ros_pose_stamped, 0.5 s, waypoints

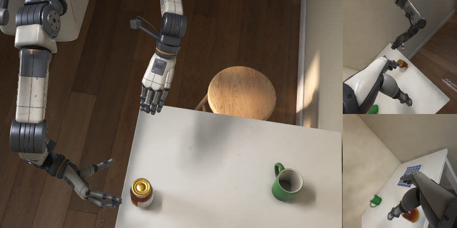R 264 -417 194, 92 34 -19, 35 -94 0, 96, tips 15 -12 123, 21 106 124, 4 106 125, -13 107 122, -28 104 102. L 331 -164 283, 0 0 -100, 23 97 0, 96, tips 15 12 123, 21 -106 124, 4 -106 125, -13 -107 122, -28 -104 102. Camera 454 -872 1528, -4 46 -89, 99 15 3
right_pose: {position: {x: 0.2640, y: -0.4171, z: 0.1942}, orientation: {x: -0.759, y: -0.136, z: -0.626, w: 0.113}}
right_gripper: {position: 0.0960}
right_thumb: {thumb_x: 0.0150, thumb_y: -0.0120, thumb_z: 0.1231}
right_index: {index_x: 0.0211, index_y: 0.1057, index_z: 0.1242}
right_middle: {middle_x: 0.0040, middle_y: 0.1062, middle_z: 0.1253}
right_ring: {ring_x: -0.0125, ring_y: 0.1067, ring_z: 0.1216}
right_little: {little_x: -0.0282, little_y: 0.1044, little_z: 0.1022}
left_pose: {position: {x: 0.3308, y: -0.1636, z: 0.2826}, orientation: {x: 0.116, y: 0.993, z: 0.000, w: 0.001}}
left_gripper: {position: 0.0960}
left_thumb: {thumb_x: 0.0150, thumb_y: 0.0120, thumb_z: 0.1231}
left_index: {index_x: 0.0211, index_y: -0.1056, index_z: 0.1242}
left_middle: {middle_x: 0.0040, middle_y: -0.1062, middle_z: 0.1253}
left_ring: {ring_x: -0.0126, ring_y: -0.1069, ring_z: 0.1215}
left_little: {little_x: -0.0282, little_y: -0.1044, little_z: 0.1022}

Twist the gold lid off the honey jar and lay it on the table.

right_pose: {position: {x: 0.2640, y: -0.4173, z: 0.0753}, orientation: {x: -0.760, y: -0.136, z: -0.626, w: 0.113}}
right_thumb: {thumb_x: 0.0149, thumb_y: -0.0119, thumb_z: 0.1231}
left_pose: {position: {x: 0.3312, y: -0.1634, z: 0.1640}, orientation: {x: 0.116, y: 0.993, z: 0.000, w: 0.000}}
